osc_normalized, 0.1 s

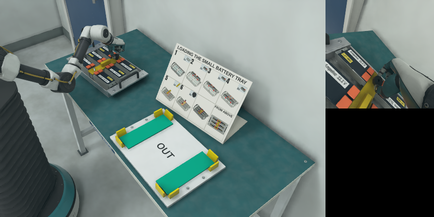R 594 -438 79, 0 0 -100, 93 -36 0, 14, tips 12 26 124, 17 64 125, 7 45 63, -10 43 56, -22 42 51. Base. Camera -782 -1056 1104, 69 18 -70, 24 -97 -1

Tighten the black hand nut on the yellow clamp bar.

[-0.001, 0.003, 0.003, 0.000, 0.000, 0.000, 1.00, -0.034, -0.054, 0.019, -0.005, 0.051, 0.019, 0.000, 0.000, 0.000, 0.000, 0.000, 0.000, 0.000, 0.000, 0.000, 0.000, 0.000, 0.000]
